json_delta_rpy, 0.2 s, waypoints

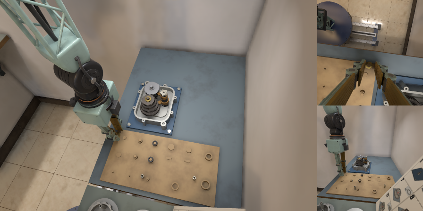R 486 -210 33, -1 0 -100, 100 0 -1, 31. Camera 213 -510 733, 50 20 -84, 23 -97 -10

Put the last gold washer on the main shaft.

{"arm": {"position": {"x": 6.9, "y": 1.1, "z": -3.0}, "rotation": {"roll": -0.2, "pitch": -0.4, "yaw": 0.0}}}
